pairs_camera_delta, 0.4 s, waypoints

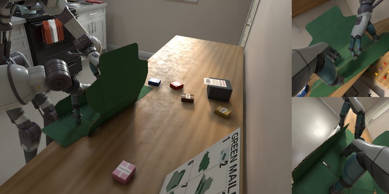R -244 64 904, 10 88 47, 46 -46 76, 114, tips 25 -10 151, 30 119 156, 6 130 155. L -209 -66 1042, 25 95 21, -66 0 76, 75, tips 15 -30 153, 33 -127 155, 3 -125 159. Base. Camera 1416, 7 -85 -52

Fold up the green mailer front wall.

R: position x=-2 y=+7 z=+4 rotation rx=+0.1 ry=-0.4 rz=+0.1 grip=-2 thumb thumb_x=-2 thumb_y=+1 thumb_z=+0 index index_x=+3 index_y=-2 index_z=+0 middle middle_x=+0 middle_y=+0 middle_z=+0 | L: position x=+2 y=+0 z=+0 rotation rx=+0.0 ry=+0.3 rz=+0.0 grip=-2 thumb thumb_x=+8 thumb_y=-2 thumb_z=+0 index index_x=+0 index_y=-2 index_z=-1 middle middle_x=+0 middle_y=+0 middle_z=+0 | base forward=+1 left=+0 turn_left=+0.0
